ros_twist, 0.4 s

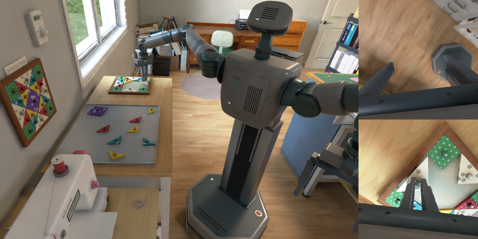R 22 -885 902, 0 0 -100, 99 -16 0, 14. L 440 434 1119, 0 0 -100, 0 -100 0, 128. Base. Camera 954 390 1594, -60 -57 -56, -71 70 5

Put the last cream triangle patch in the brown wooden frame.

right_twist: {linear: {x: -0.004, y: 0.001, z: -0.049}, angular: {x: 0.00, y: 0.00, z: 0.00}}
right_gripper: {position: 0.007}
left_twist: {linear: {x: 0.000, y: 0.000, z: 0.000}, angular: {x: 0.00, y: 0.00, z: 0.00}}
left_gripper: {position: 0.128}
cmd_vel: {linear: {x: 0.000, y: 0.000}, angular: {z: 0.000}}
